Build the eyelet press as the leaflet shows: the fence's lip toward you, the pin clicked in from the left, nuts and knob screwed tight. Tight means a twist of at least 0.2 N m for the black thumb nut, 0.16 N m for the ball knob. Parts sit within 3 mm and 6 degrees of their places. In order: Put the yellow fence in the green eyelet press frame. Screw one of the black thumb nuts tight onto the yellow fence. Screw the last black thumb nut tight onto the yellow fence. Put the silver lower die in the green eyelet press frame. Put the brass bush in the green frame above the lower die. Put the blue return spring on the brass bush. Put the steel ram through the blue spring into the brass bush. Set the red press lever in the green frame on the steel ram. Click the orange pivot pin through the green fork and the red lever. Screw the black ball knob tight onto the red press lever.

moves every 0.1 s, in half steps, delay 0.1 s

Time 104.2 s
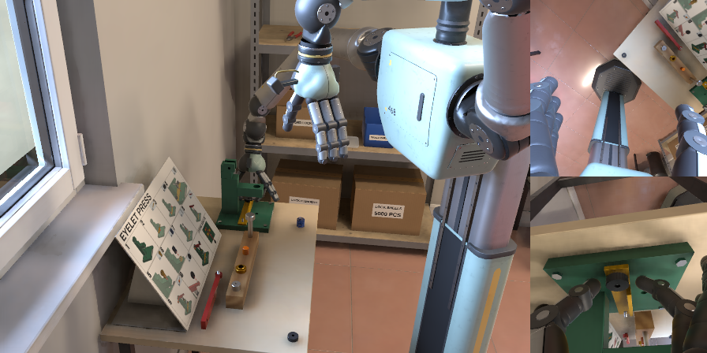C528 R489724641492590458598500481040t500470645i523594636m500528646r477595636e544598666 L522601480500600500450500587126t500576645i523426647m500426647r477426647e579520428

hold
hold
R502498499500488500500t500503500i500502498m500497500r500506494
R500498500500476500500i500501499m500496500r500505496
R499498498500470500500t500509498i500499501m500486497r500502498
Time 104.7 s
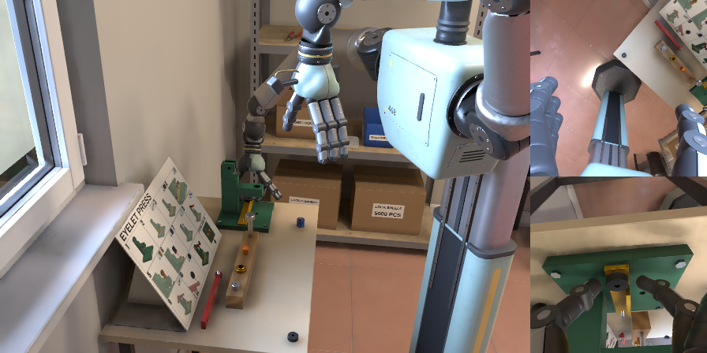C528 R489724641495590457599501490036t500472645i523602630m500526646r477599632e542599665 L522601480500600500450500587126t500576645i523426647m500426647r477426647e579520428

R499498498500468500500t500502500i500501499m500499500r500504497
R499496498500468500500t500504499i500499500m500495499r500502498
R499496498500468500500t500498501i500501499m500505502e463506481
R500496500500468500500i500502498r500501499
R498496499500468500500i500503498
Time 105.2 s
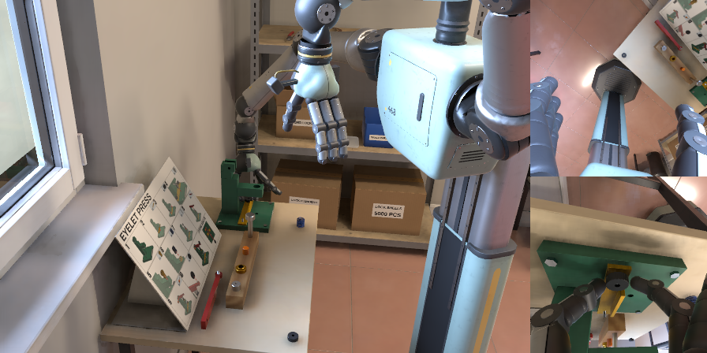C528 R488724641508590458598501520030t500475644i523600631m500523646r477600631e534601661 L522601480500600500450500587126t500576645i523426647m500426647r477426647e579520428

R501498498500470500500i500503497r500503497
R501498498500474500500i500502498
R502498499502486499500
hold
R504498499500500500500r500503497
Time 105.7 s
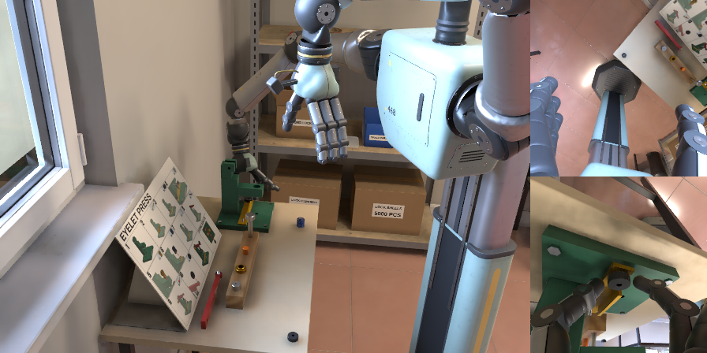C528 R488724640515590460593501537032t500475645i523602629m500524647r477600631e530602657 L522601480500600500450500587126t500576645i523426647m500426647r477426647e579520428

hold
R502498499t500502500m500498500r500502498
Rt500505500m500495500
hold
Rt500505500m500495500
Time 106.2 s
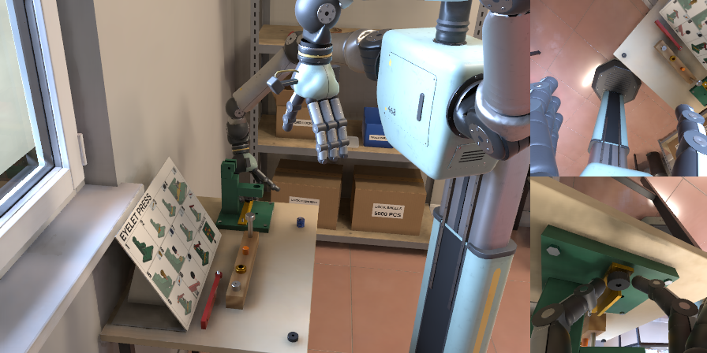C528 R488724640516590460593501537026t500478645i523602629m500521647r477600632e530602657 L522601480500600500450500587126t500576645i523426647m500426647r477426647e579520428

Rt500505500m500495500
Rt500501500m500498499
Rt500510497i500497502m500484494r500501499
Rt500519491i500494505m500470485r500499501
Rt500526487i500494505m500461478r500495504
Ri500494505r500494505
R502496499t500526487i500494505m500462478r500493505
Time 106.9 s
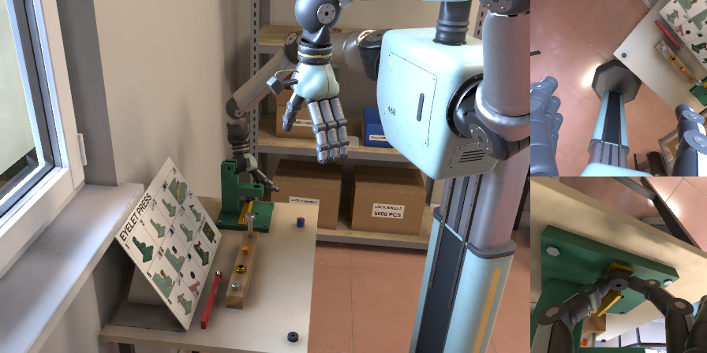C528 R488725640516590460593501538019t500481644i523597634m500517646r477596635e529602657 L522601480500600500450500587126t500576645i523426647m500426647r477426647e579520428

Ri500493505r500494504
Ri500493504
Ri500493504r500495503
Ri500493504r500494503
Ri500493504r500494503
Ri500493504r500495503
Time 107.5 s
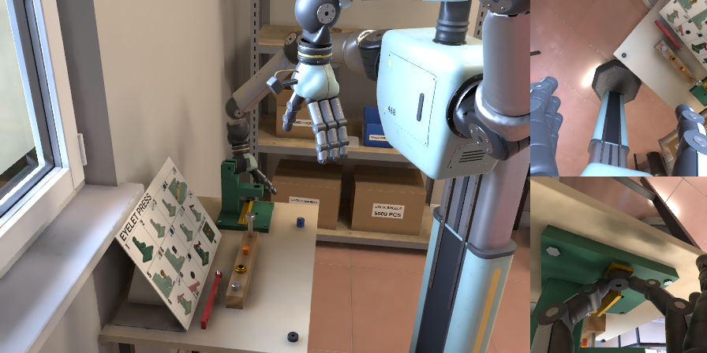C528 R488724640516590460593501538019t500481644i523586641m500517646r477586641e529602657 L522601480500600500450500587126t500576645i523426647m500426647r477426647e579520428

Ri500494503r500494503
hold
hold
R504496501500512500500
R504496501500524500500
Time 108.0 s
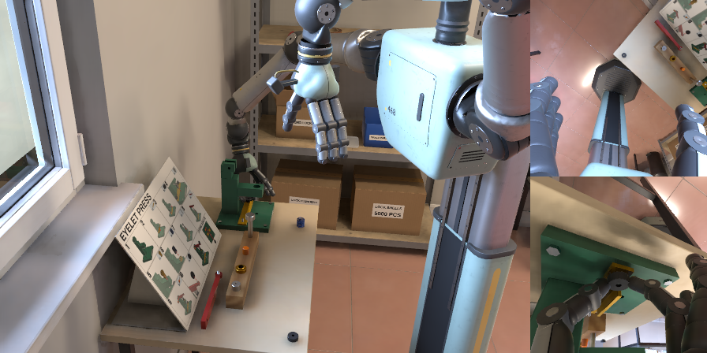C528 R488725640515590460593500537019t500481644i523579645m500518646r477579645e530602658 L522601480500600500450500587126t500576645i523426647m500426647r477426647e579520428

R504496501500530500500
R505496503501534502500
R505496503501534502500
R505496505500534500500
R505496503500534500500
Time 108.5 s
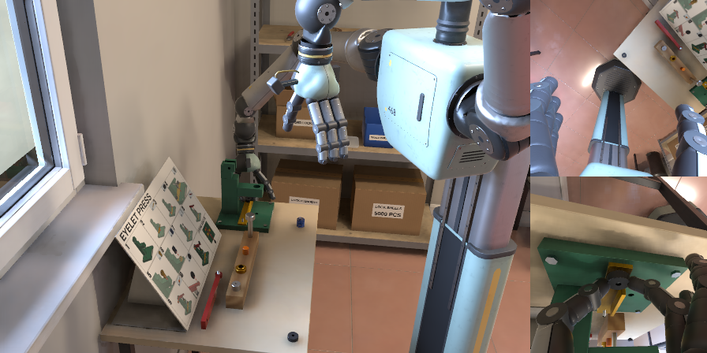C528 R488724640504590457600501510018t500481644i523579645m500517646r477579645e538600663 L522601479500600500450500587126t500576645i523426647m500426647r477426647e579520428

R505498503502534499500
R506498500500532500500
R506496500500528500500
R506498500500518500500
R504498499
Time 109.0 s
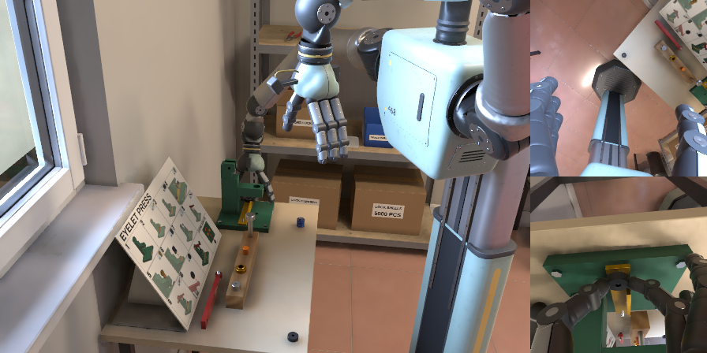C528 R489724641492590458598500483019t500481644i523579645m500517646r477579645e543598665 L522601480500600500450500587126t500576645i523426647m500426647r477426647e579520428

hold
hold
R504498499500510500500i500498501m500463479r500498500
R506498498500516500500
R506498498500518500500
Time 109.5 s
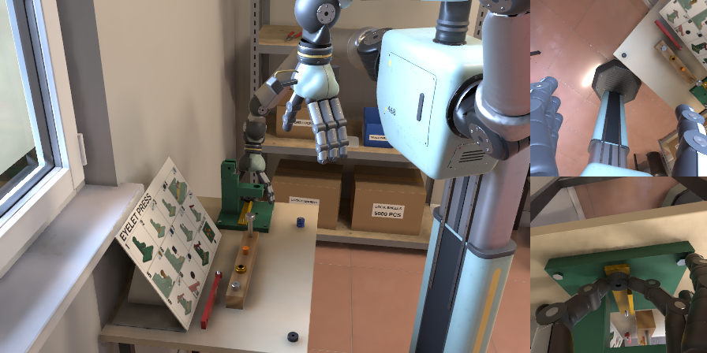C528 R489724641490590458597500477019t500480644i523579645m500517646r477577645e544598666 L522601480500600500450500587126t500576645i523426647m500426647r477426647e579520428

R504498499500518500500
R504498499
hold
hold
Rt500527487m500464480
Rt500521491i500499500m500472487
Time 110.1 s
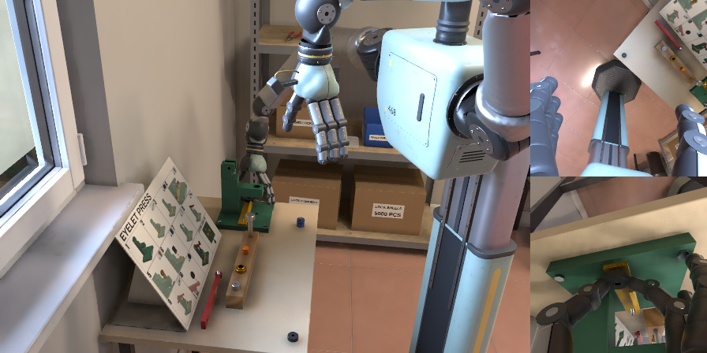C528 R488724640487590458595500470018t500481644i523579645m500516646r477577645e545597666 L522601479500600500450500587126t500576645i523426647m500426647r477426647e579520428

Rt500507498m500490497
Rt500499500i500500501m500500501
Ri500500501m500500499
Rt500500499m500500499
Rt500500499i500499500m500500499
Rt500498500i500502499m500503500r500505498
Rt500496500i500502498m500505500
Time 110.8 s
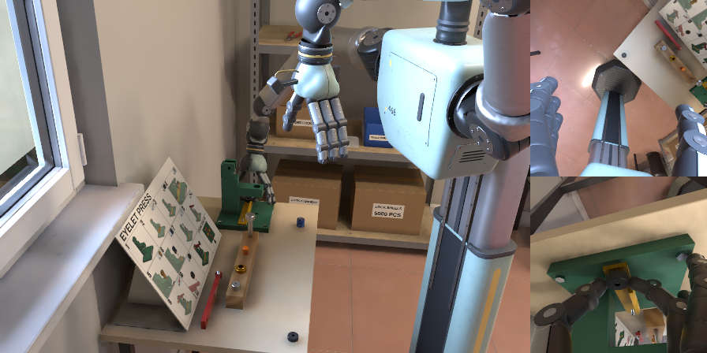C528 R489724640487590459595500469024t500477645i523580645m500519646r477577645e545597666 L522601480500600500450500587126t500576645i523426647m500426647r477426647e578520428

Ri500503498m500505500
Ri500503498m500503500
Rt500499500i500511494r500510495
Ri500513492r500515491
Ri500513491m500501500r500516490
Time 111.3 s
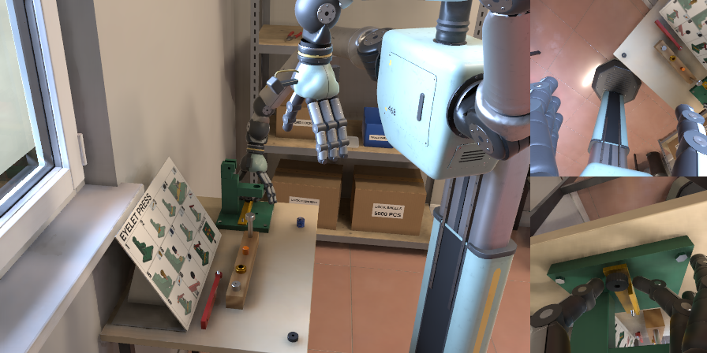C528 R489724641487590459595500469032t500474645i523587640m500523646r477586641e545597666 L522601480500600500450500587126t500576645i523426647m500426647r477426647e579520428

Ri500510492m500501501r500512491
Ri500508493r500508494
Ri500506495
Rr500503498
hold
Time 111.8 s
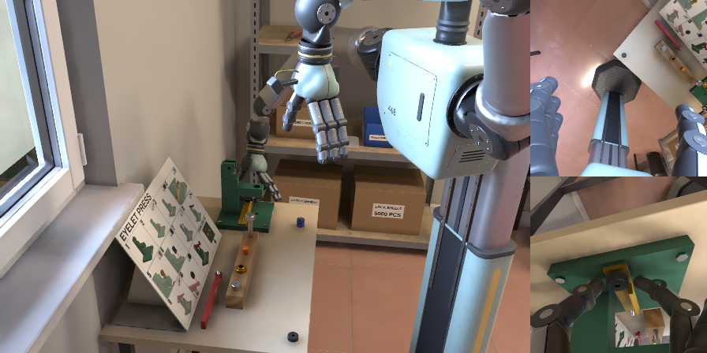C528 R489724641487590459595500469033t500474645i523601630m500525647r477602630e545597666 L522601480500600500450500587126t500576645i523426647m500426647r477426647e579520428

R501500498
Rr500501499
Rr500502498
hold
hold
R502496499499488498500
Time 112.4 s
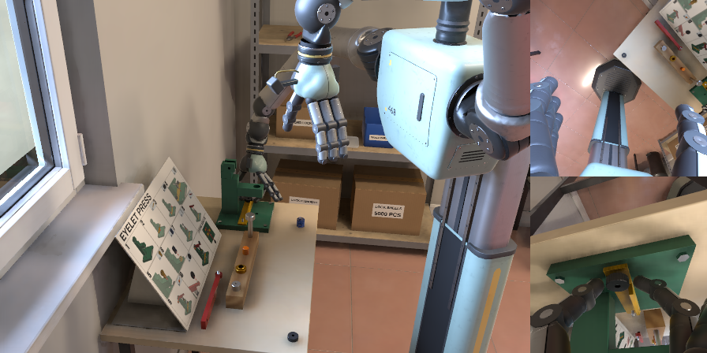C528 R489724640487590459595500469033t500474645i523602629m500524647r477601631e545597666 L522601480500600500450500587126t500576645i523426647m500426647r477426647e579520428

R500496500501476496500
R496496501501472496500
R498496501498470494500
R499498498498468494500
R498496499501468496500
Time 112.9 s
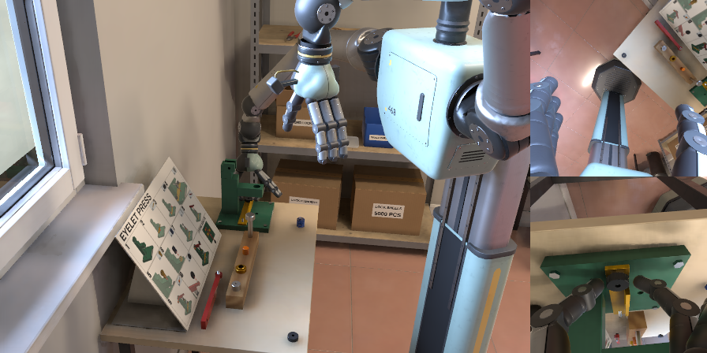C528 R488724641502590457600496496033t500474645i523602629m500524647r477601631e538601663 L522601480500600500450500587126t500576645i523426647m500426647r477426647e579520428

R498496501501468496500
R499496498499468498500
R499498498500468500500
R499496498500468500500
R499496498500470500500
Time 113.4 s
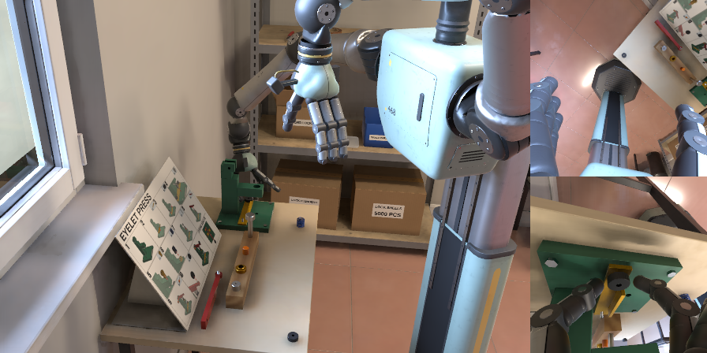C528 R488724641516590460596494526033t500474645i523602629m500524647r477601631e530604657 L522601480500600500450500587126t500576645i523426647m500426647r477426647e579520428

R499498498502474499500
R502498499502484499500
hold
hold
hold
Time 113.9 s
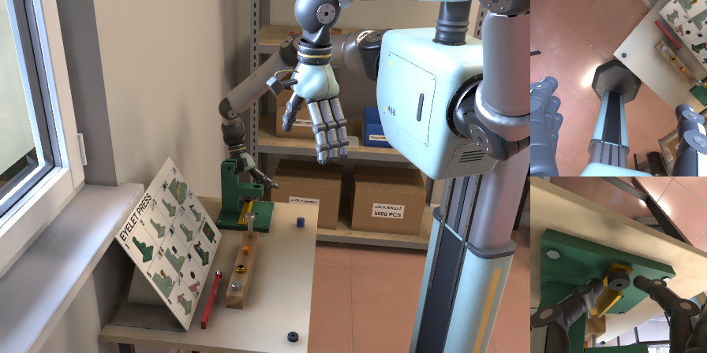C528 R488724641521590463592494538033t500474645i523602629m500524647r477601631e526604655 L522601480500600500450500587126t500576645i523426647m500426647r477426647e579520428

hold
Rt500501500m500498500r500502498
Rt500505500m500494500
hold
Rm500494500
Rt500505500m500494500
Rt500505500m500499499
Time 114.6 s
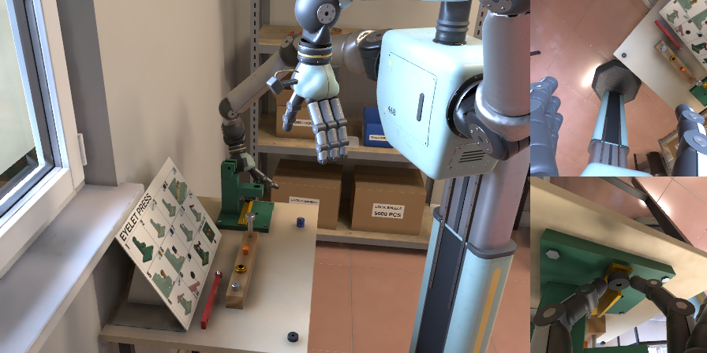C528 R488724641521590463592494538023t500478645i523602629m500519647r477600632e526604655 L522601480500600500450500587126t500576645i523426647m500426647r477426647e579520428

Rt500504499m500492497
Rt500513495i500496503m500477490r500499500
Rt500522489i500494505m500463480r500497503
Rt500525487i500494505m500460476r500494505
Rt500526488i500494505r500494504
R501498498500502500500t500525488i500494505m500461477r500494504
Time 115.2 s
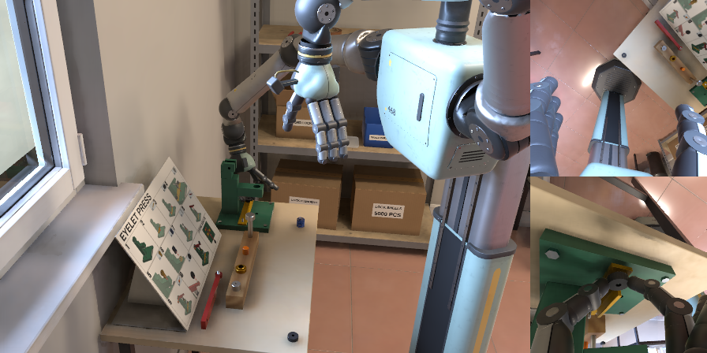C528 R488724641521590463592494538019t500481644i523597634m500517646r477596635e526604655 L522601480500600500450500587126t500576645i523426647m500426647r477426647e579520428

R502498499500512500500i500493505r500495503
R504496499500522500500i500493504r500493504
R504498499500526500500i500493504r500493504
R506498498500528500500i500493504r500493504
R505498496500528500500i500493504r500494503
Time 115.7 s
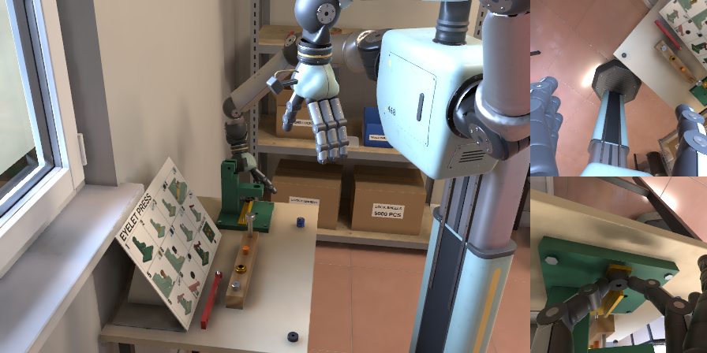C528 R488724641516590460597493523018t500481644i523587640m500517646r477585642e531603658 L522601480500600500450500587126t500576645i523426647m500426647r477426647e579520428

R505498495500524500500i500493504r500495502
R505496495498514501500i500493503m500462478r500496502
Rr500496502
R502498493
hold
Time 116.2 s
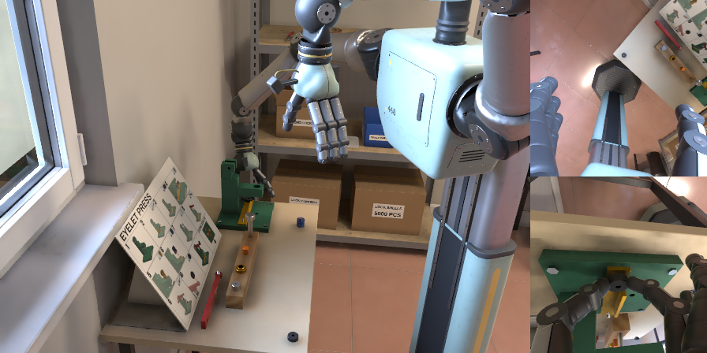C528 R488724642510590458599493509017t500481644i523578645m500516646r477578645e534603660 L522601480500600500450500587126t500576645i523426647m500426647r477426647e579521428

R502498491501502502500
R504498491501512502500
R504498493500522500500
R504498493500526500500
R504498491498528501500
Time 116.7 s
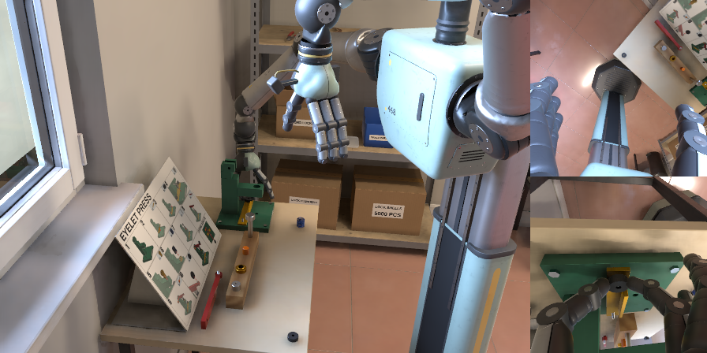C528 R489724642504591458600494496016t500481644i523577645m500515646r477578645e538601662 L522601480500600500450500587126t500576645i523426647m500426647r477426647e579521428

R502498487498528501500
R502498485498524501500
Rm500466480
R498496484498504501500
hold
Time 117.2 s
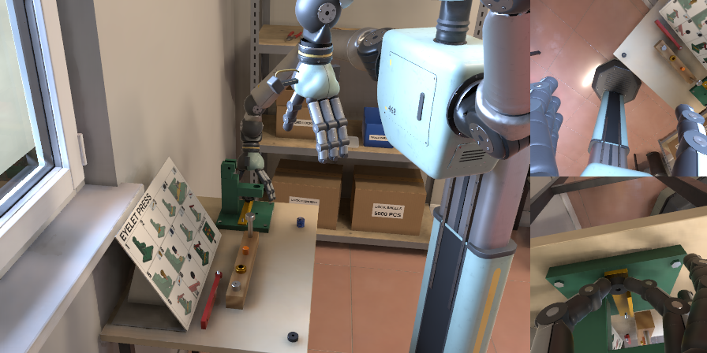C528 R489724643497590457598493479013t500482644i523577645m500513645r477578645e542600665 L522601480500600500450500587126t500576645i523426647m500426647r477426647e579521428

hold
Rt500519492m500474487
Rt500506498m500490497
Rt500499500m500500501
Rm500500499
R498498484m500500499
Rt500500499
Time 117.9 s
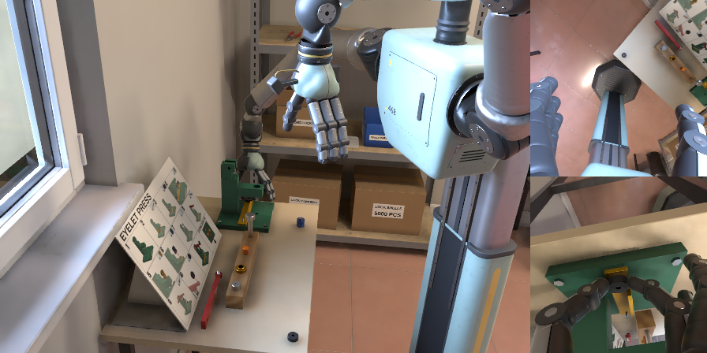C528 R489724642497590457598493479021t500480644i523577645m500518646r477578645e541600664 L522601479500600500450500587126t500576645i523426647m500426647r477426647e579521428

Rt500498500i500502499m500500499r500502499
Rt500493500i500509495m500505500r500509495
Rt500489501i500514493m500509500r500514492
Ri500518490m500510500r500519488
Rt500495501i500513492m500506501r500516490
